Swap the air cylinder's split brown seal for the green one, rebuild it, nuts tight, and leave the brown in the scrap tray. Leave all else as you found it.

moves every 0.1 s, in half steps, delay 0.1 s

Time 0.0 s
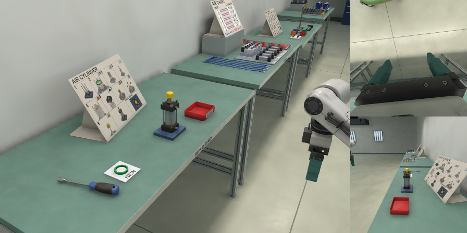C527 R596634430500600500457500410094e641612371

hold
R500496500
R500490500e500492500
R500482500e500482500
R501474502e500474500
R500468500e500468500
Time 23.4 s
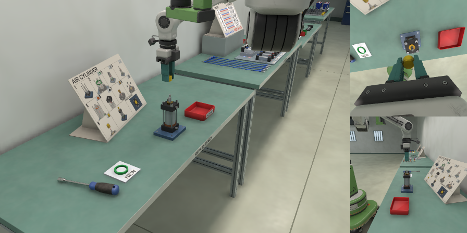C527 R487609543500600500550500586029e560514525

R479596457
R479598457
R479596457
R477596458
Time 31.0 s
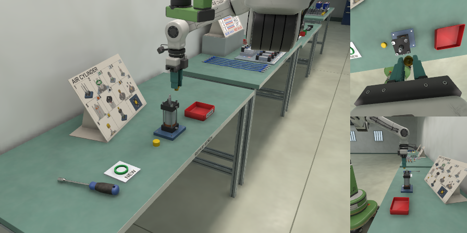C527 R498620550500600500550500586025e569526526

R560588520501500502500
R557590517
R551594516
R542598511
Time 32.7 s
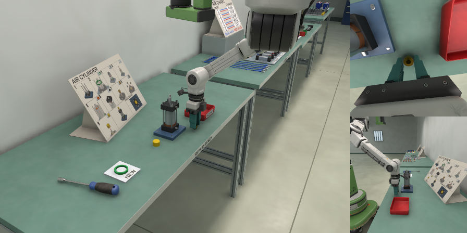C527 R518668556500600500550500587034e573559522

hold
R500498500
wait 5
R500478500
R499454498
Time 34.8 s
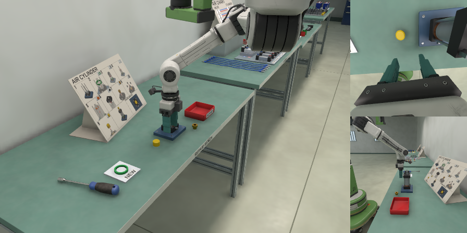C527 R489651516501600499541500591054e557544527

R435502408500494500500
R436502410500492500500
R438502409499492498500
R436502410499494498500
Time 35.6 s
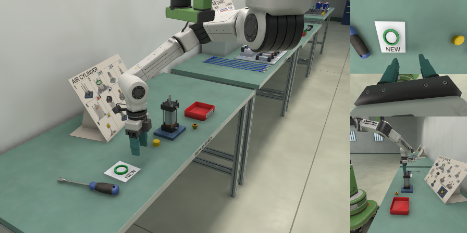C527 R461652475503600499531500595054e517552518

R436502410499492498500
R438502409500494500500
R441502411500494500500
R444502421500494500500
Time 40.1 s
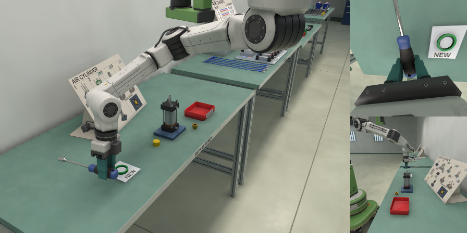C527 R442652447492599486538516591033e501560507

R521432534465550528500e639516557
R522436541467552527500e643520544
R520434550468552529500
R520434559468552529500
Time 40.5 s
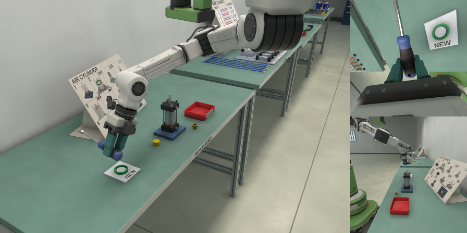C527 R446636455461587469562550561033e538564521

R522434567470550529500
R521436577470550529500
R520436584471550531500
R522438592471548531500e630534458
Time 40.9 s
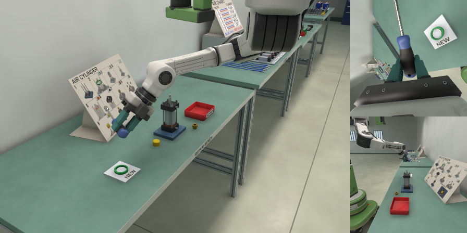C527 R450624468436571471566570528033e561569520

R522440597474548532500e617532451
R524440600474546532500e602532445
R527440601473546535500e591534440
R530440602472544537500
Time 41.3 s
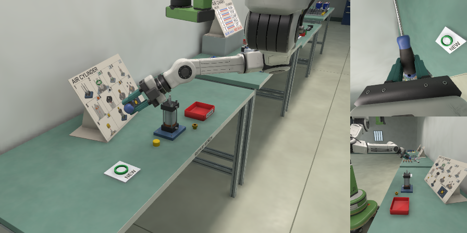C527 R454611488414549485551586491033e586576510

R533442600472542537500
R534440598472542537500e551548430
R537440591472540540500e535574413
R541440585470538541500e518588402
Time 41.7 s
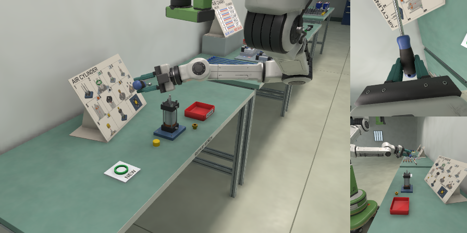C527 R461598509403524506520590461033e600583498

R545440580468538542500
R548438572469536544500
R549440567467536545500
R550444560465534546500
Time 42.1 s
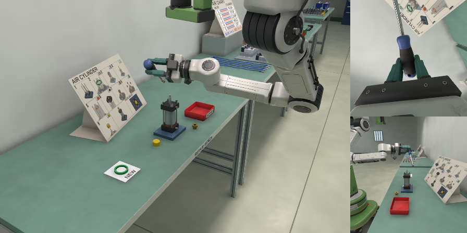C527 R470586526404499530481578441033e602600478

R551450552464534542500e507506478
R549462544462534539500e530468518
R548484540458536532500e535456536
R541512530455534522500
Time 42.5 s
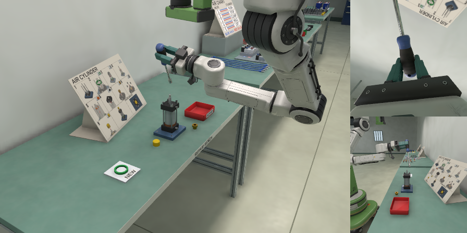C527 R481576537418484555445550433033e603602473

R529540521456530510500
R516548512468520504500
R504540503485510501500
R499522498
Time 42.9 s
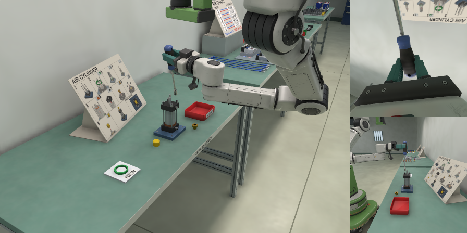C527 R488582543433495574427523435033e606598477

R499506498
hold
hold
hold
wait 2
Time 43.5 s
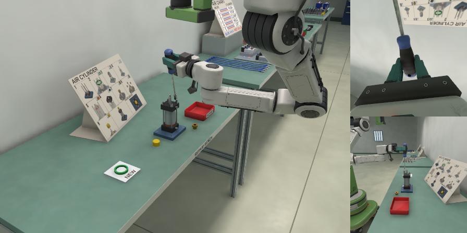C527 R487585543434496575426522436033e605600475

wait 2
R500504500
R502510499
R502510499
R501508502499500498500
R502504504
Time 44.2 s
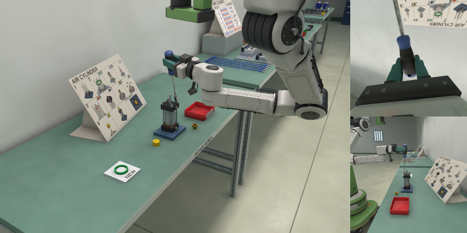C527 R488586542434496575426522436033e605601474

R505500504
R506500506
R506500506
R510498510497498504500
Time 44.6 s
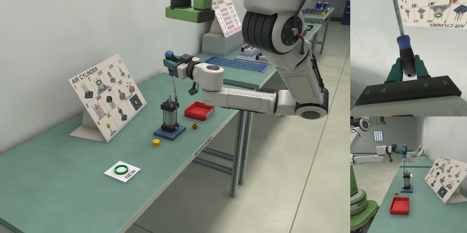C527 R488587543434497575427522436033e605600474

R516496517494496506500
R518496522490492507500
R519496524489490508500
R518498522490488507500
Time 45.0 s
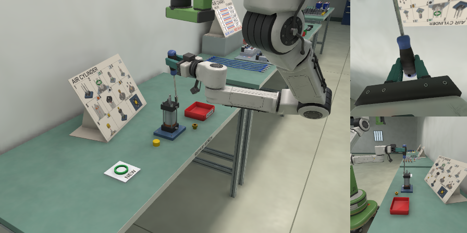C527 R491586546431498572428514432033e608599473

R517500518492486506500
R513502516493482504500
R507502512495478503500
R505502509496476502500
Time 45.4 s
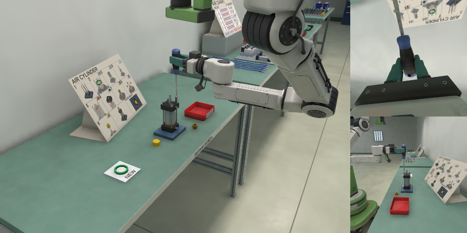C527 R494587550423500564436503423033e611597472

R502502504498478501500
R501502502500486500500
R500502500
hold
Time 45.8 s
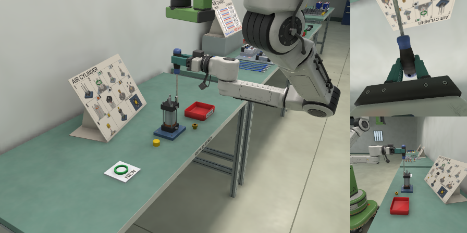C527 R494587551416500554446499416033e611597471

hold
R496504497501482497500
R495504496501468497500
R497504495501462497500
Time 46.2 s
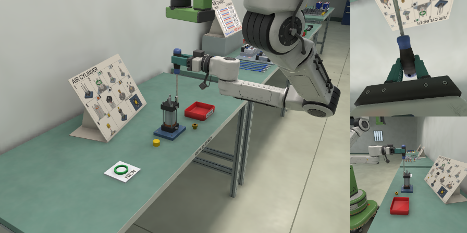C527 R494587551414500551449500414033e611597472

R497504495501462497500e494486528
R497504495501460497500
R498504496501460497500
R497506495501462497500
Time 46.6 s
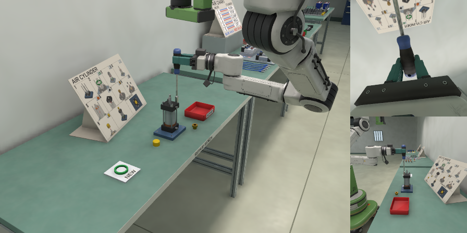C527 R494587550404499527473500404033e610594477

R497506495501464497500
R499504494501464497500
R500498496502464499500
R500498496502464499500
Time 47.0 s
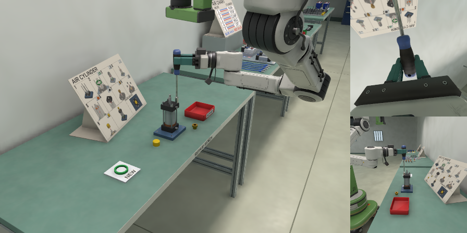C527 R494587549400500497503500400033e606588489

R501500497501464497500
R503500496502464499500
R502500495502464499500
R500500496501464497500
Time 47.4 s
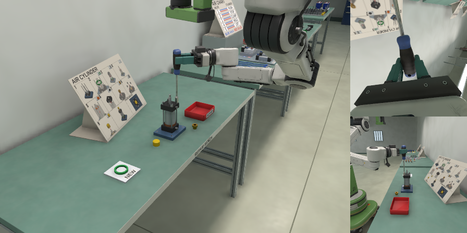C527 R494587548404499471529500404033e599581500

R501498497501468497500
R502498499502488499500
R501498502502508499500
R501498502502512499500
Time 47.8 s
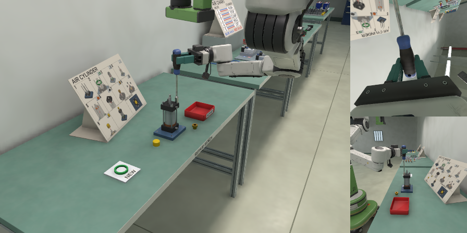C527 R494587548410500456544500410033e595578505

hold
R500500500
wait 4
R501502502
hold
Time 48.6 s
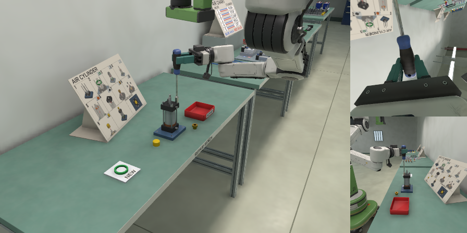C527 R494587548408500460540500408033e596579504

R502502499
hold
hold
hold
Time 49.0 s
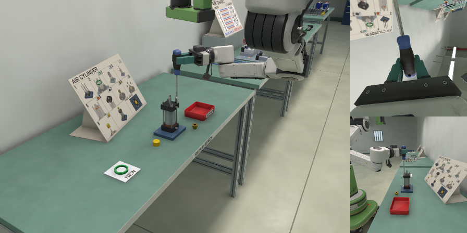C527 R494588548408500460540501408033e596579504

R501498502
R501496502
R500492500
R500488500
R502484499
R502484499
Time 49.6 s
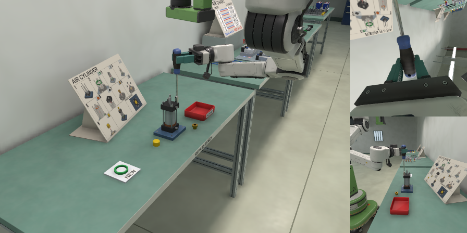C527 R494586548408500460540500408033e596578504

R502484499
R499486498500502500500
R498488496501512502500
R498488492502522504500
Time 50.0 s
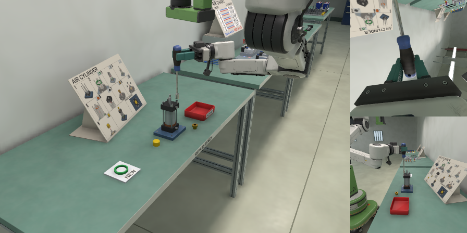C527 R494583548408501460540501408033e598577504

R497492486505530504500
R497496481506534503500
R496500480505536502500
R495500482505538502500
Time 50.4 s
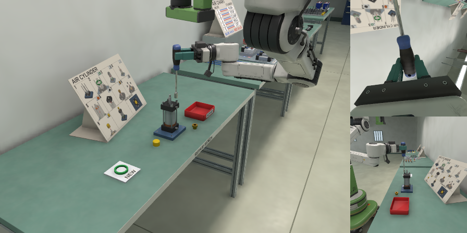C527 R493582545402500482518505402033e607585491

R493500483507538501500
R491500482508538502500
R490502481507538501500
R488502482505538502500
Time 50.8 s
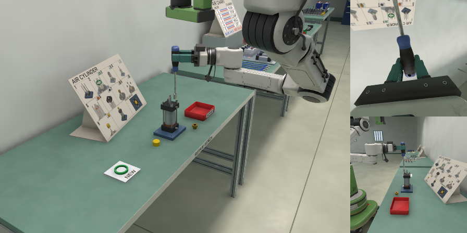C527 R492582542400499507493509401033e611591481

R489500483507536501500
R486500482506536499500
R484502483506538499500
R483502484506538499500
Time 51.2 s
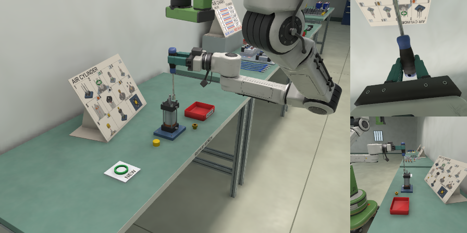C527 R489583538407498536464514408033e613595471

R482502487506538499500
R483500489506538499500e489488535
R483500489506538499500e475498538
R483502489505536497500e461514532
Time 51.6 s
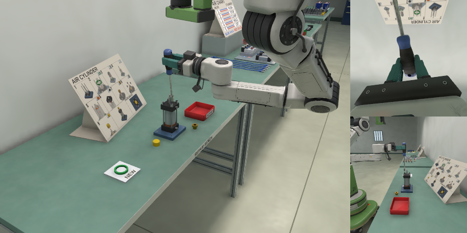C527 R486583535418497557443518420033e612594475

R485508492505530497500e457526516
R488512495504522498500
R495508498
R499504498
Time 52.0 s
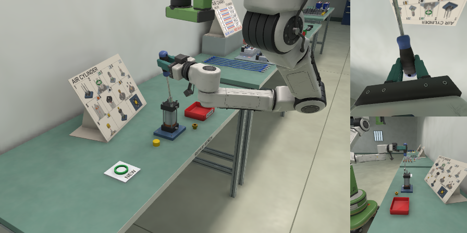C527 R483584534432496573428522434033e604598479

hold
hold
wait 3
R500498500
hold
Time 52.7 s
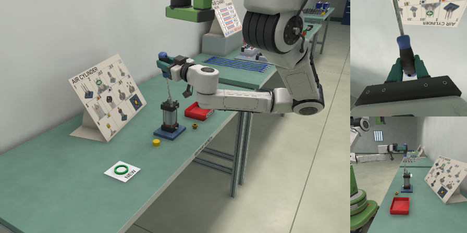C527 R482585533433496574427522435033e603599479

hold
R500498500
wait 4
R500504500
R502508499
R502508499
R502506499
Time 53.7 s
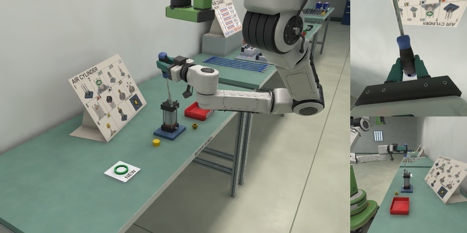C527 R482586533433496574427522435033e603599478

R501504502
R503500505
R506498506
R506498508
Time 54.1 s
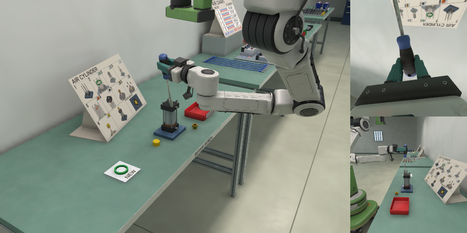C527 R483587534433496574427522435033e603599477

R510498510497498504500
R516498517494496506500
R518496522490494507500
R519498524489490508500
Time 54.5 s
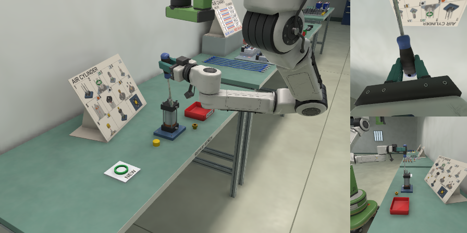C527 R485587536432497573428517433033e606598476

R518500522490486507500
R517500518491484505500
R510502515493482504500
R508502511495480503500
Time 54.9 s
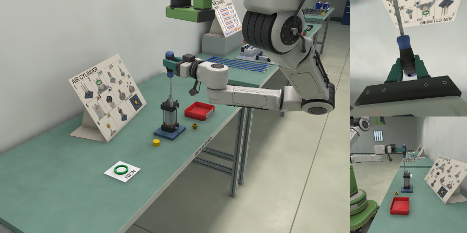C527 R488586540424499565435504424033e611595474

R506502508496478502500
R503502505498478501500
R501502502499486498500
hold
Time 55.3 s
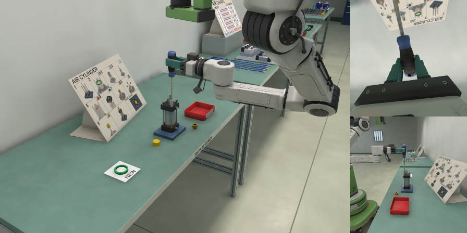C527 R489587542416499555445500416033e611596471

R500502500501496497500
hold
hold
R498504496501482497500
R497504495501468497500
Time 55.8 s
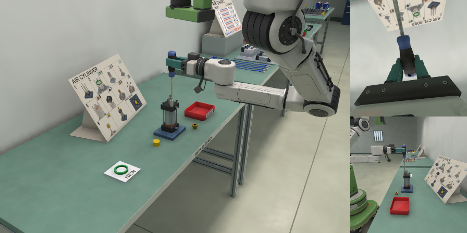C527 R489587542415499553447500415033e611596471

R497504495501460497500
R497504495501460497500
R498506496501460497500
R498506496501462497500
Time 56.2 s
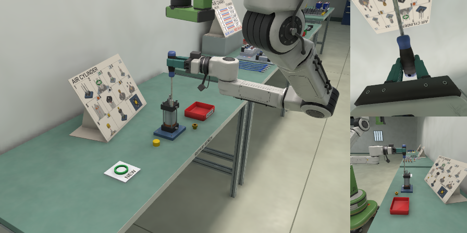C527 R489587541405499532468500405033e610597472

R497506495501462497500e487486539
R499506494501464497500
R500506496501464497500
R500498496502464499500
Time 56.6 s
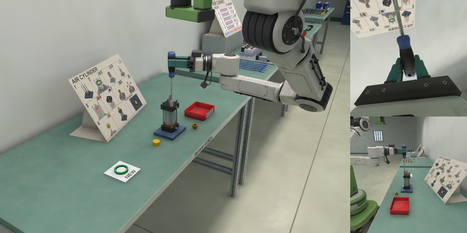C527 R489588540400499503497500400033e606594482

R500498496501464497500
R500498496501464497500
R503498496502464499500
R503500496502464499500
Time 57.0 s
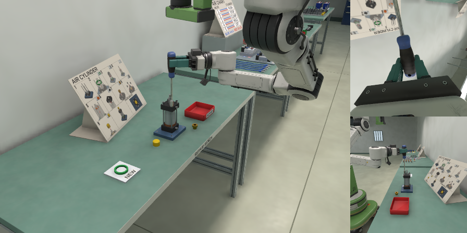C527 R489587539403500477523500403033e601588493

R501500497501466497500
R501500497501470497500
R502498499502488499500
R501498502502508499500
